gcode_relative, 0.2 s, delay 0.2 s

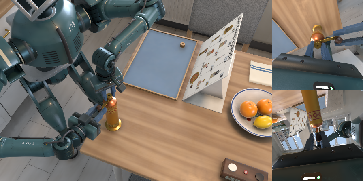R 414 -50 971, -30 93 -21, -95 -31 0, 25. L 394 13 982, 0 0 -100, -24 -97 0, 25. Base. Camera 911 -320 1843, -43 40 -81, 68 73 0

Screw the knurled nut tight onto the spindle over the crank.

T2 G91 G1 X0.0 Y0.0 Z0.0 A0.1 B-0.1 C-23.7 S13.6
